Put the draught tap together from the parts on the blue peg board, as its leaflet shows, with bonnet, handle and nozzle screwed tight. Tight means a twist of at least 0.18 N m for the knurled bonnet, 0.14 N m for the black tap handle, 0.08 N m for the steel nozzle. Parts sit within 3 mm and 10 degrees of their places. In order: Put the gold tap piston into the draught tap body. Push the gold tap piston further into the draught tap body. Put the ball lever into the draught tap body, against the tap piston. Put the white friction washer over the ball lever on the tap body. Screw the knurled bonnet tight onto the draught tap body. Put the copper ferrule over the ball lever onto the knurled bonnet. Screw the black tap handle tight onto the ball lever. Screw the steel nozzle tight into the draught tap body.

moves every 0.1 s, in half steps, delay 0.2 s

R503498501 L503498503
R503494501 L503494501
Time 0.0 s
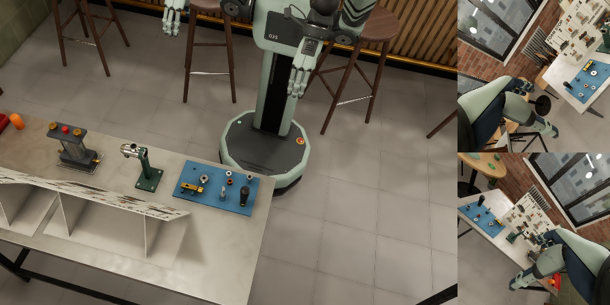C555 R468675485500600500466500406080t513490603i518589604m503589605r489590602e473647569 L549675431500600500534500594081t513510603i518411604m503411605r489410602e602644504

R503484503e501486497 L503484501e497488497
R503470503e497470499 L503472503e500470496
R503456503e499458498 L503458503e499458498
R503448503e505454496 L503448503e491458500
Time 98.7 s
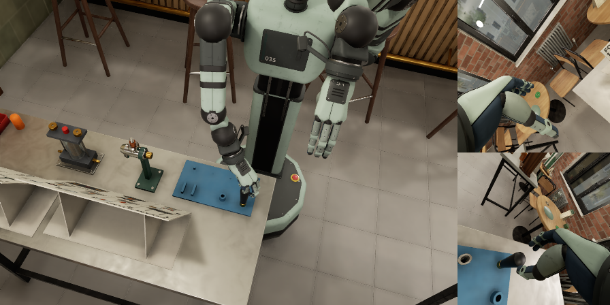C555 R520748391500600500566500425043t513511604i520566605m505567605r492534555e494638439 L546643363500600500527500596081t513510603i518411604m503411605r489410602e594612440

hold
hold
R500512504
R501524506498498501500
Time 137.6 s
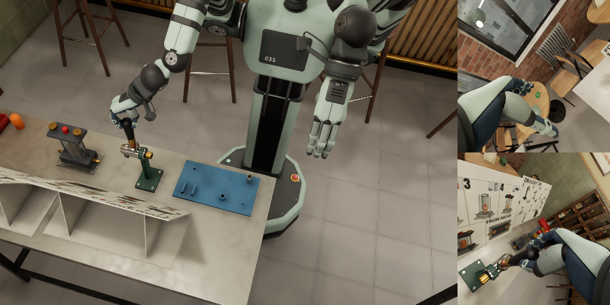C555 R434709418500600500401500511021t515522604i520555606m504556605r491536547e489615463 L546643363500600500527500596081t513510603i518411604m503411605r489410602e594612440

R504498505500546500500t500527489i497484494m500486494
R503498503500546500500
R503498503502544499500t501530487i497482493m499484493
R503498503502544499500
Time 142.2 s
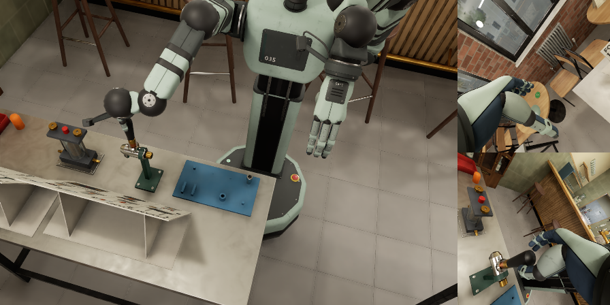C555 R433705418500600500478500597041t512513604i520566605m505566605r491534555e487637441 L546643363500600500527500596081t513510603i518411604m503411605r489410602e594612440

R578496503497444508500
R596520503493428510500
R605542506491418510500
R605558506489414509500e530462548
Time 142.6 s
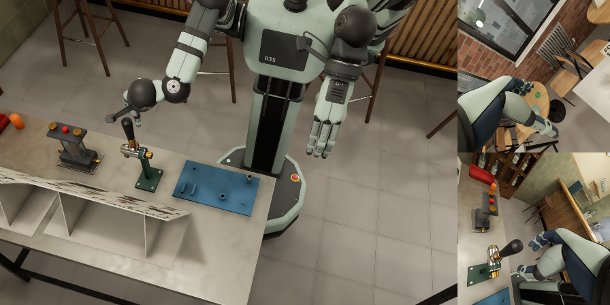C555 R444701418496600498452500588041t512513604i520566605m505566605r491534555e493626449 L546643363500600500527500596081t513510603i518411604m503411605r489410602e594612440

R602570503488412508500
R601576501486412504500
R598576500486412502500e523508488
R596574499487412499500e511522471
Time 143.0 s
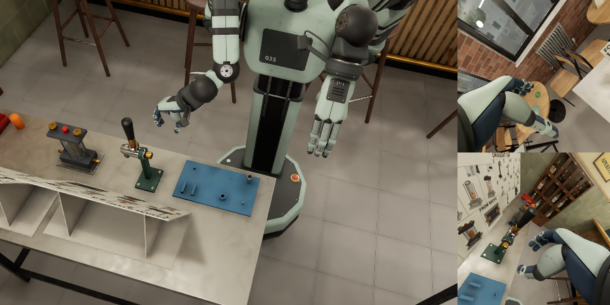C555 R466713418494599487409500542041t512513604i520566605m505566605r491534555e500616460 L546643364500600500527500596081t513510603i518411604m503411605r489410602e594612440

R593574498486412498500e500538450
R594574500485414496500e499558435
R597576503486414493500e494576424
R597576503487412490500e476594421
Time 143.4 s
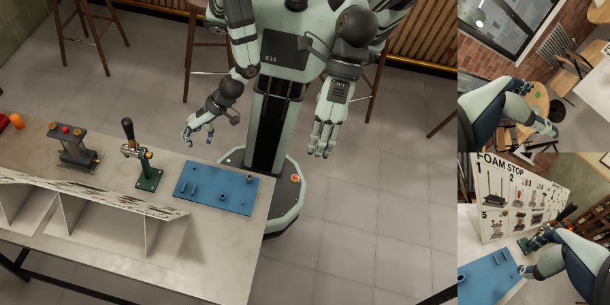C555 R487729417506597476402500478041t512513604i520566605m505566605r491534555e503620454 L546643363500600500527500596081t513510603i518411604m503411605r489410602e594612440

R590572501487418490500e459594428
R557550501489446490500e456570456
R524526500491476491500e462540478
R509514500491488491500e459526487
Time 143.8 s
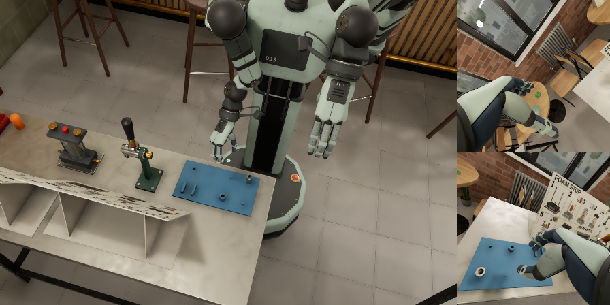C555 R508745417527594478435501424041t512513604i520566605m505566605r491534555e500638439 L546644363500600500527500596081t513510603i518411604m503411605r489410602e594612440

R508514503493492490500e454526490
R508516503494492492500
R508516503496492491500
R510514502496492491500
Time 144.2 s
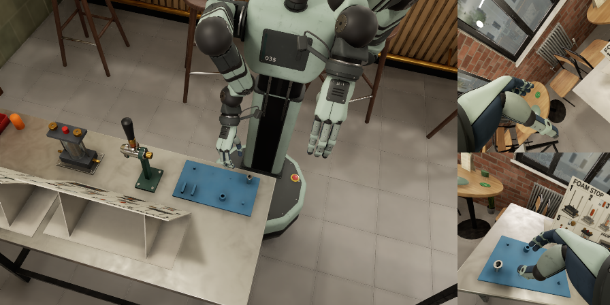C555 R513750417537590477446501416041t512513604i520566605m505566605r491534555e493645435 L546643364500600500527500596081t513510603i518411604m503411605r489410602e594612440

R511518506496492491500e416532509
R513518510495490489500e411538516
R513512505493492490500e417544520
R516510502493492490500e432552515
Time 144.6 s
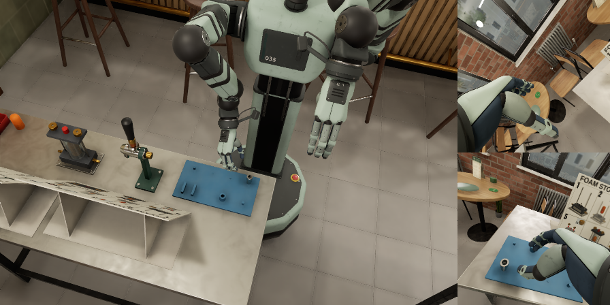C555 R515754417544587477451502413041t512513604i520566605m505566605r491534555e478652435 L546644363500600500527500596081t513510603i518411604m503411605r489410602e594612440

R513510499493490490500e446562511
R506510495492492486500e449578514
R503512497490496483500e449592518
R499516498488500479500e458596523
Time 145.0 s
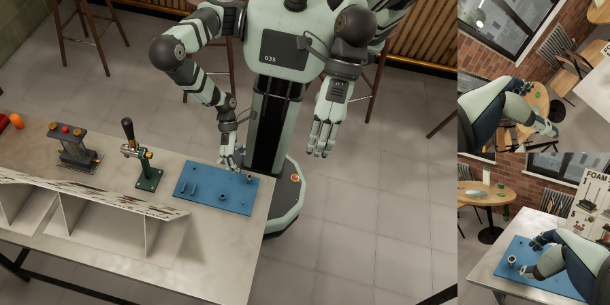C555 R517757417551582476456501410041t512513604i520566605m505566605r491534555e463663438 L546643364500600500527500596081t513510603i518411604m503411605r489410602e594612440

R498518501487500480500e469588523
R500518500487500480500e478572521
R503516501488500479500e482560523
R504518500488500477500e476558530
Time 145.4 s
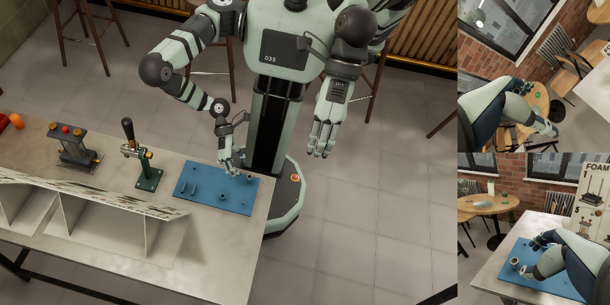C555 R517760416562573471457501410041t512513604i520566605m505566605r491534555e454682443 L546643363500600500527500596081t513510603i518411604m503411605r489410602e594612440

R503528501484500470500e473578547
R502532504482500464500e475586557
R502526504486500469500e485566546
R502518504491500480500e495542528
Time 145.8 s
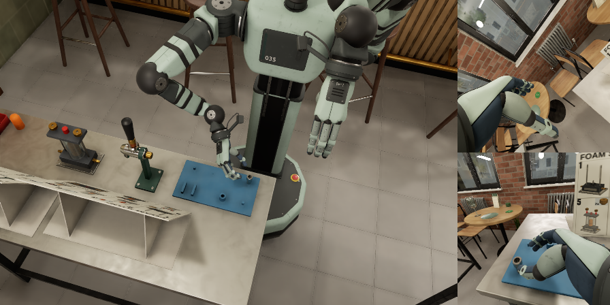C555 R518765416574557465458500409041t512513604i520566605m505566605r491534555e449697450 L546643363500600500527500596081t513510603i518411604m503411605r489410602e594612440

R503508501495500489500
hold
hold
hold
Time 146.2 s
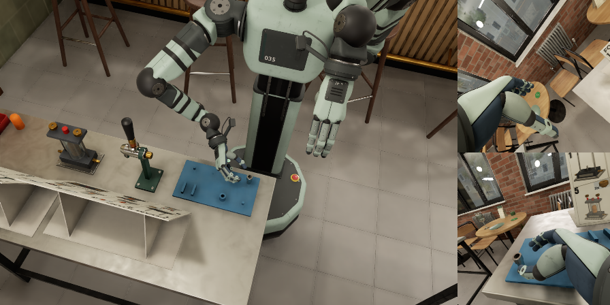C555 R518768416582541461458500409041t512513604i520566605m505566605r491534555e447707457 L546643364500600500527500596081t513510603i518411604m503411605r489410602e594612440

hold
R518506496t500502501i500499501m500498500e505512502
R533512492498500501500t500505501i500495501m500495500e511526506
R533512490t500505500i500495500m500495500e515524500
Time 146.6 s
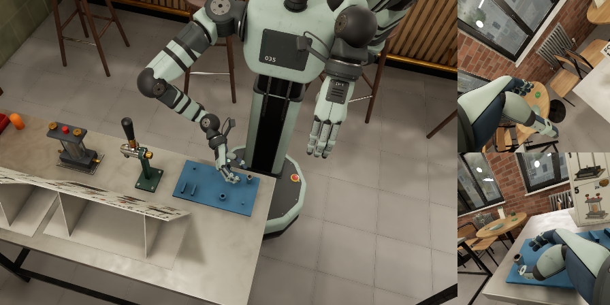C555 R518768416583541461458500409041t512513604i520566605m505566605r491534555e447707457 L546643363500600500527500596081t513510603i518411604m503411605r489410602e594612440

R525510491i500498500m500498500
R514506496t501512497i499494498m500494498r500500498
R504500500t500501500i500498500m500499500r501500500
Ri500499500
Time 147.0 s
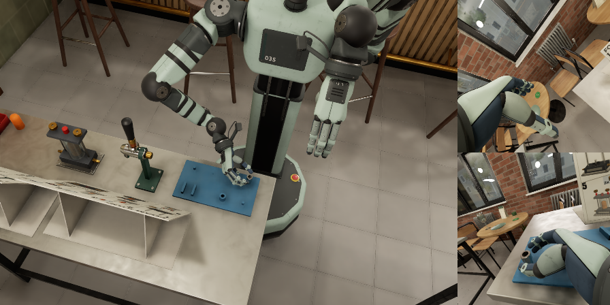C555 R524771413582541461458499409031t513518604i520562606m505562605r491534555e450712457 L546643364500600500527500596081t513510603i518411604m503411605r489410602e594612440

Ri501502501r500500501
Rt500500501i500499500m500499500
R503500501t500504500i500495500m500495500
R504500500t500505500
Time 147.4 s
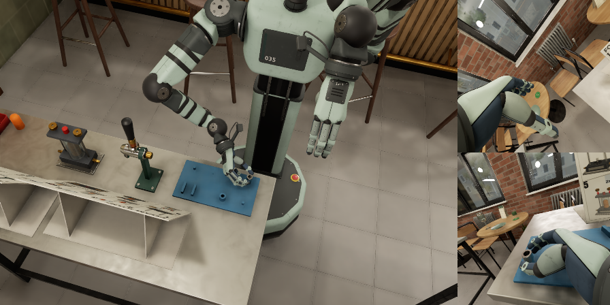C555 R525771413582541461458499409028t513519604i520560605m505560605r492534555e451712457 L546643364500600500527500596081t513510603i518411604m503411605r489410602e594612440

Rt500505500i500495500m500495500
Rt500504500i500495500m500495500
Rt500502500i500495500m500495500
Ri500499500m500499500
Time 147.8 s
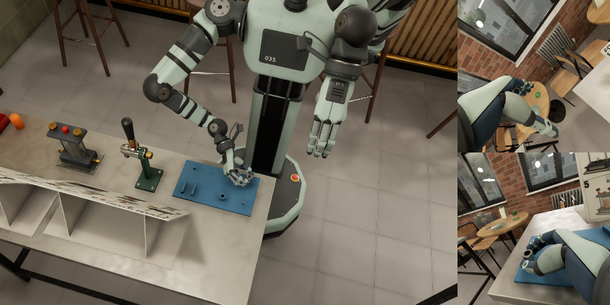C555 R525771413582541461458499409019t513523605i520555605m505555605r492534555e451712457 L546643363500600500527500596081t513510603i518411604m503411605r489410602e594612440

Rt501509498i499497499m500498499r500500499
Rt501516495i499495498m499495497r500500497
Rt502518494i499492497m499492496
hold
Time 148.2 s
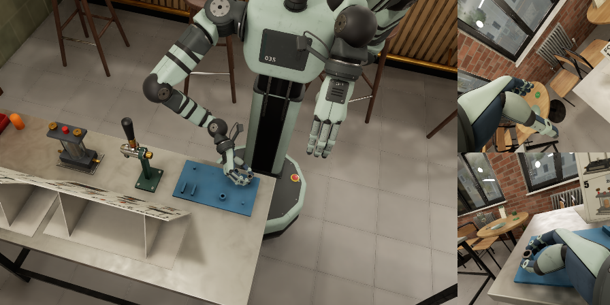C555 R525771413582541461458499409017t513524605i520553606m506554606r492534555e451712457 L546643364500600500527500596081t513510603i518411604m503411605r489410602e594612440

Rt501517494i499491497m500491497r500500498
Rr500500498
R500498500m500493497r500500498
R499498498
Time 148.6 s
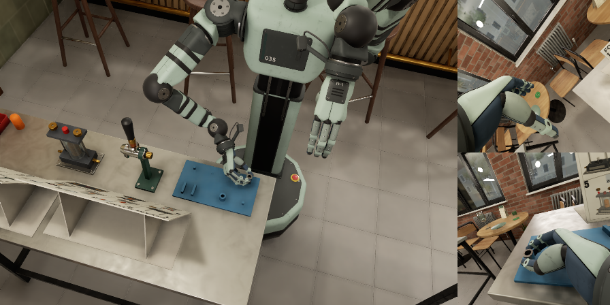C555 R525772413582541461458500409013t513526604i520553605m505552605r492534552e451712457 L546643364500600500527500596081t513510603i518411604m503411605r489410602e594612440

Rr500500498
hold
hold
R501480502i498491497r500501498
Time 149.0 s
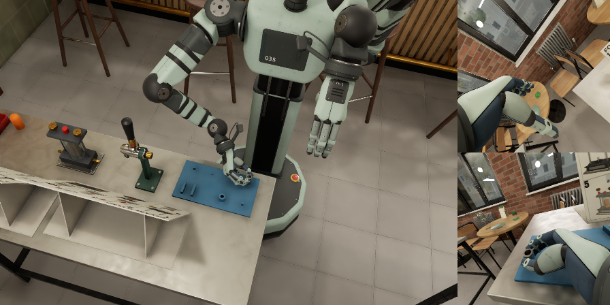C555 R525771413582541461458500409013t513526604i520552605m505552605r492534550e451712457 L546643364500600500527500596081t513510603i518411604m503411605r489410602e594612440

R498460501500502500500
R483448505500508500500e472476515
R464448512501518502500e459490545
R440460518500526500500r500501499e451508577
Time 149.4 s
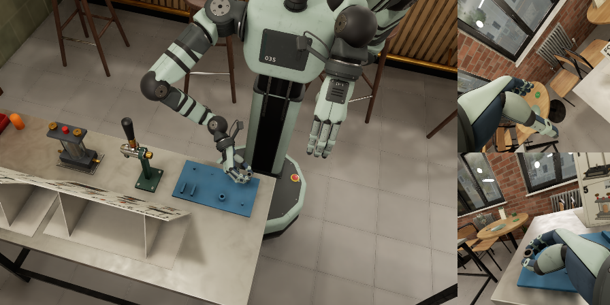C555 R524766413582541460456500410013t512527604i520552605m505552605r492535547e450710456 L546643363500600500527500596081t513510603i518411604m503411605r489410602e594612440

R420478522500532500500e454520597
R400492527500538500500e459524610
R386500529500544500500e468520615
R381502529498546501500e478514608
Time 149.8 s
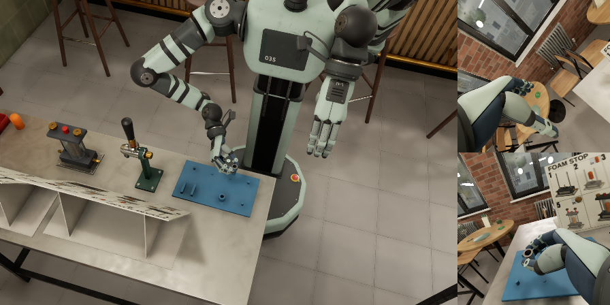C555 R509759416572542444439500421013t512527604i520552605m505552605r491536547e440710471 L546643364500600500527500596081t513510603i518411604m503411605r489410602e594612440

R382500526498546501500e486506596
R385502527500544500500e491500583
R385502527500544500500e495498572
R382500526500546500500e499496562
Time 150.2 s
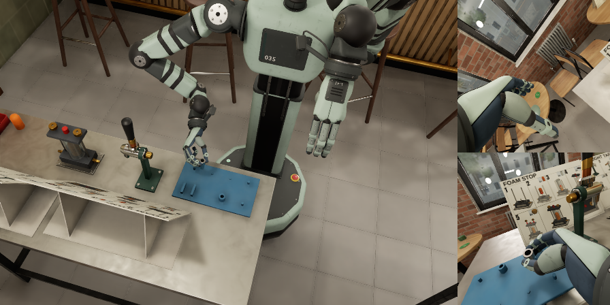C555 R483760421549542424416500446013t512527604i520553605m505552605r491536546e434713495 L546643364500600500527500596081t513510603i518411604m503411605r489410602e594612440

R382498526500548500500e503498551
R383498523498548501500e505502541
R386498520498548501500e508506533
R390494514500548500500e509508525
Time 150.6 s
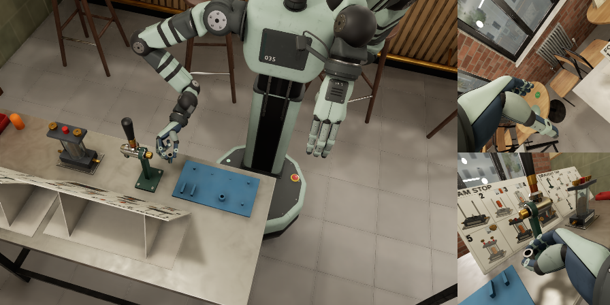C555 R456760426521542412403500477013t512527604i520553605m505552605r491536546e434712509 L546643364500600500527500596081t513510603i518411604m503411605r489410602e594612440

R401492505500544500500e511514515
R425492483500532500500e511518500
R449492464500522500500e509520485
R471492465500512500500
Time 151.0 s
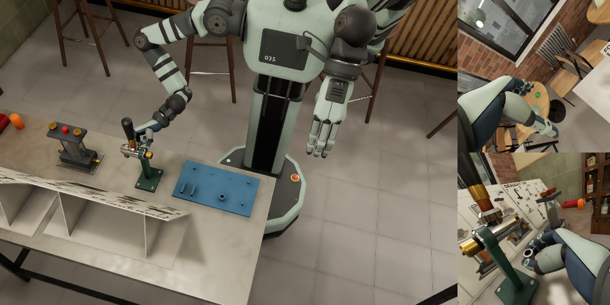C555 R432759428491542410400500509013t512527604i520553605m505552605r491536546e435713515 L546643364500600500527500596081t513510603i518411604m503411605r489410602e594612440

R489494474
R497496488
hold
hold
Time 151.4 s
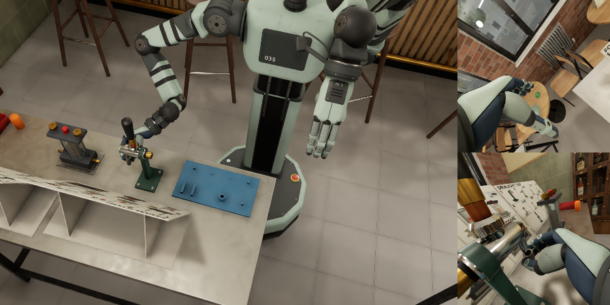C555 R426759421485542410401500517013t512527604i520553605m505552605r491536546e436716512 L546644363500600500527500596081t513510603i518411604m503411605r489410602e594612440

hold
hold
hold
hold
hold
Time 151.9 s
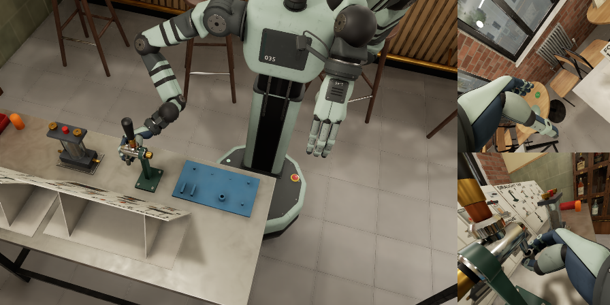C555 R426758421485542410401500517013t512527604i520553605m505552605r491536546e436715512 L546643364500600500527500596081t513510603i518411604m503411605r489410602e594612440

hold
hold
R505496502
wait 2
Rt503516495i498490497
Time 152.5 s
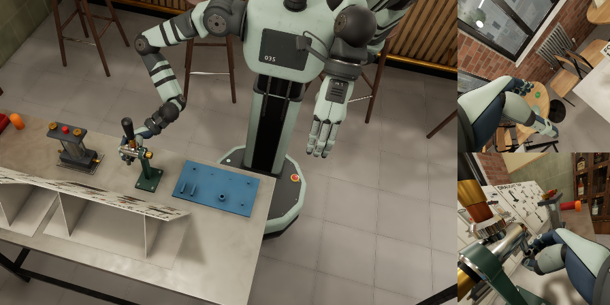C555 R426758421485542410401500517013t512527604i520553605m505552605r491536546e436716512 L546643364500600500527500596081t513510603i518411604m503411605r489410602e594612440

hold
hold
R504498498502500495500
R504498498503500488500
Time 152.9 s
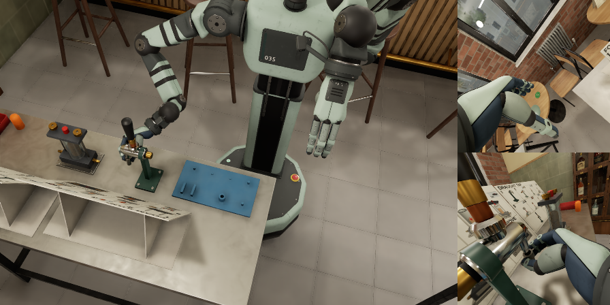C555 R426758421485542410401500517013t513526604i520552605m505552605r491536546e436716512 L546643364500600500527500596081t513510603i518411604m503411605r489410602e594612440

R502496499502500486500
R503496501501500488500
R503496501502500495500
hold
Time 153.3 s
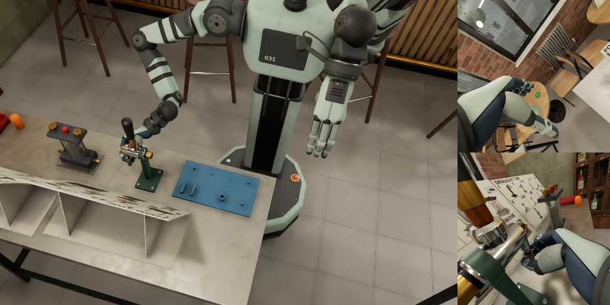C555 R426758420488544411402508517013t513526604i520552605m505552605r491536546e434712512 L546643364500600500527500596081t513510603i518411604m503411605r489410602e594612440

hold
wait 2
R503498501498500501500
R503498501497500503500
R503496503496500506500
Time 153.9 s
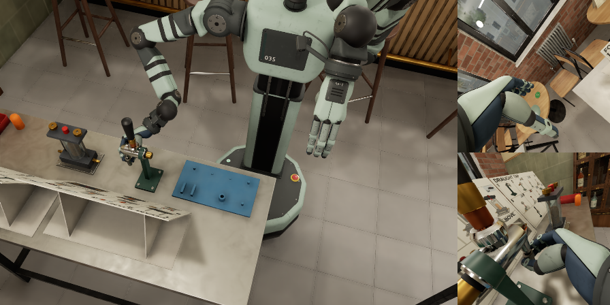C555 R426758420489545412402509517013t513526604i520552605m505552605r491536546e433710512 L546643364500600500527500596081t513510603i518411604m503411605r489410602e594612440

R503492501
R503490501
R503488501
R503490503
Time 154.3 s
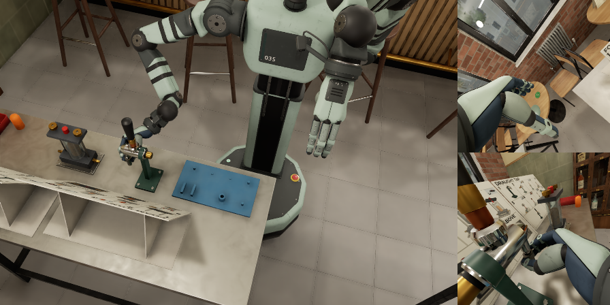C555 R426758420488543411402507517013t513526604i520552605m505552605r491536546e434712512 L546643364500600500527500596081t513510603i518411604m503411605r489410602e594612440

R503490501t501516495m501493498
R503490501
R503488501
hold
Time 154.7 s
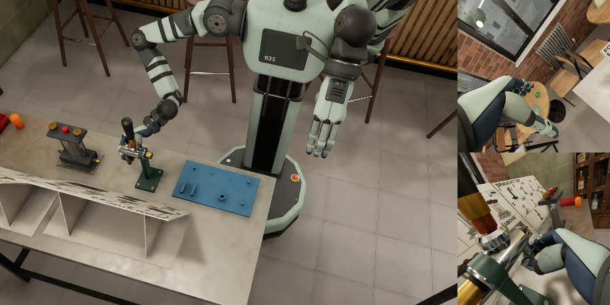C555 R426756420488543411402507517013t513526604i520552605m505552605r491536546e434711512 L546643364500600500527500596081t513510603i518411604m503411605r489410602e594612440

R503498501
hold
hold
hold
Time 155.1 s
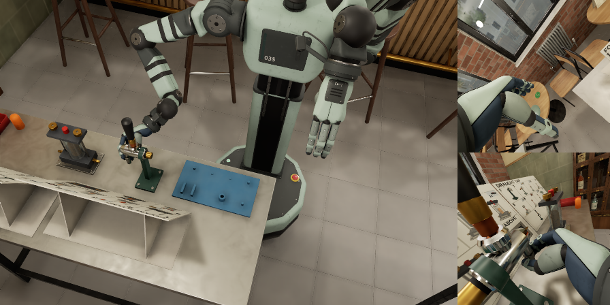C555 R426755420488543411402507517013t512526604i520552605m506552606r491536546e433710512 L546643363500600500527500596081t513510603i518411604m503411605r489410602e594612440

hold
hold
R499496498499478503500
R497496497499452503500
R493496499500430500500
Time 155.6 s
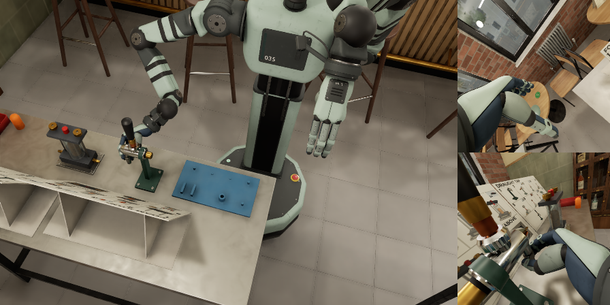C555 R426756420489543410401507515013t512527604i520552605m506553606r491536546e433710512 L546643364500600500527500596081t513510603i518411604m503411605r489410602e594612440

R493496499501416497500
R492496497502410499500
R493498494502410499500
R493498494502412499500
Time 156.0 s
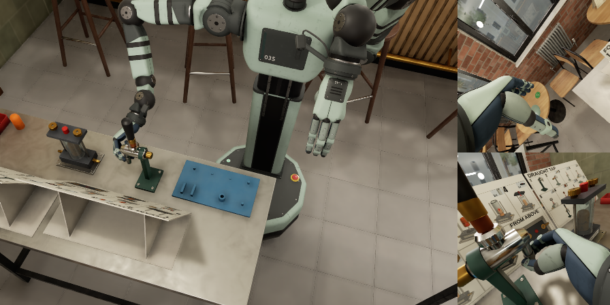C555 R426756420536543417407506463013t512526604i519552605m506552605r491536546e427689517 L546643364500600500527500596081t513510603i518411604m503411605r489410602e594612440

R493498494503412501500
R496498495501420502500
R497498497500434500500
R499496498499456498500
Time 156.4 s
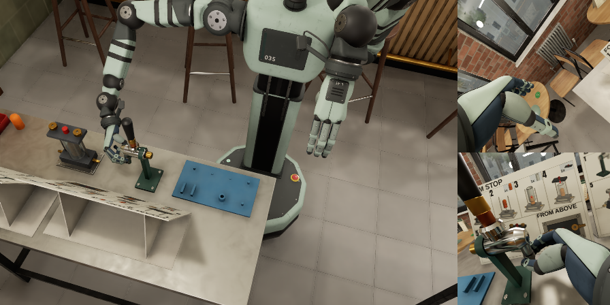C555 R426756420579544456449507414013t513526605i519551605m506552605r491536546e427689514 L546643364500600500526500596081t513510603i518411604m503411605r489410602e594612439

R500494500
hold
hold
R503496503t502517494i499492497m499494497
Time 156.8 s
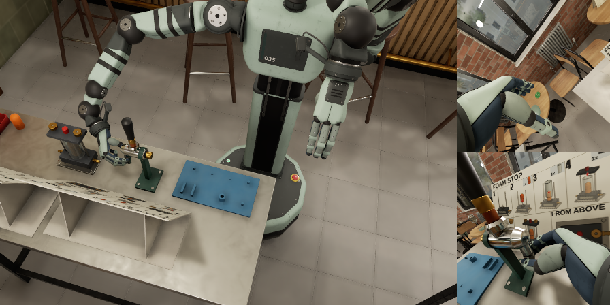C555 R426756420588542478472507404013t513525605i519551605m506551605r491536546e427696505 L546644363500600500527500596081t513510603i518411604m503411605r489410602e594612440

R503498503500500500500
hold
hold
hold
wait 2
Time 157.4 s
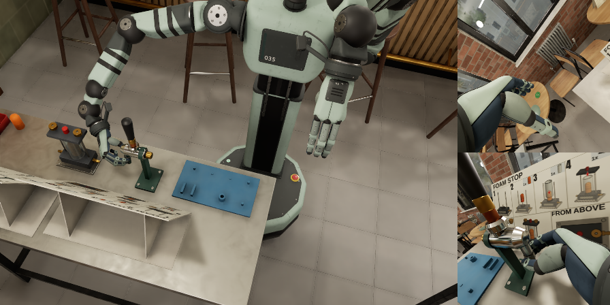C555 R426756420588542478472507404013t513526604i520551605m505552605r491536546e427696505 L546643364500600500527500596081t513510603i518411604m503411605r489410602e594612440

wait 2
R502496504500502500500t501511497i499494498m500495498
R500496504501504502500t500503500i500499500m500499500
R500496504499504503500t500499500i500501500m500501500
R502496504498508501500
R503500507498528501500t500500499m500501499
R505500511495552502500t500499500i500501500
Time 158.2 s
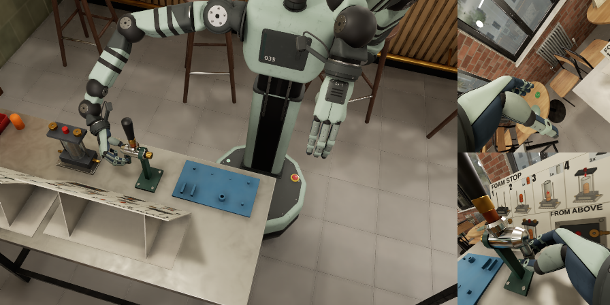C555 R425755420587543476470507405016t512525605i520553606m505553606r491536546e427695506 L546644363500600500527500596081t513510603i518411604m503411605r489410602e594612440

R508496512493570503500t500497500i500504500m500504500
R509492511493582503500t500496500
R511494510493588503500i499503499
R512498508495590502500t500499500i500501500r500499503
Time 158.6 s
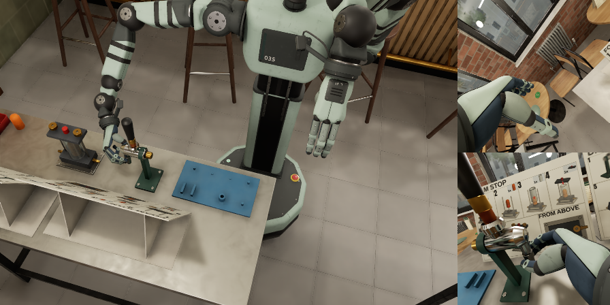C555 R425756421573544448440504420019t512523605i520556606m505555605r491536546e427689515 L546643364500600500527500596081t513510603i518411604m503411605r489410602e594612440

R513500505495590502500r500499504
R513500505497584503500r500498505
R514500502501578502500r500499505
R512502501502560499500r500499504
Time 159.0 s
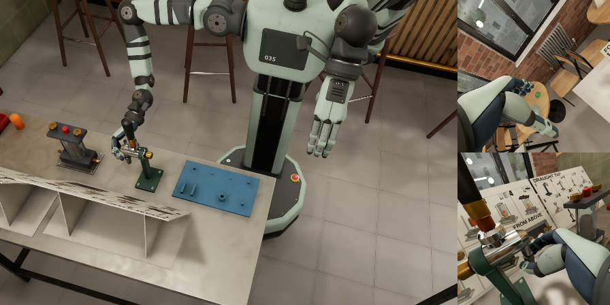C555 R426754421524541412404499473025t512520605i520558605m505558605r492535549e428691516 L546643364500600500527500596081t513510603i518411604m503411605r489410602e594612440

R511504500502538499500r500500503e542598471
R509500496500526500500r500500502e544582480
R511498495498520501500e563592498
R509496496498520501500e586604512
